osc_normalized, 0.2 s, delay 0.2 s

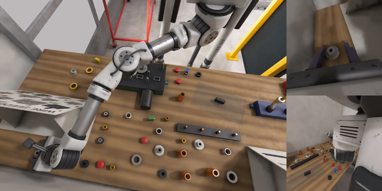R 794 -594 27, 0 -83 -57, -100 1 -2, 56. Base. Camera 771 -172 609, -44 -7 -90, -16 99 0

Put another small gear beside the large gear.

[-0.003, -0.005, 0.000, 0.000, 0.000, 0.000, 0.80, 0.000, 0.000, 0.000]
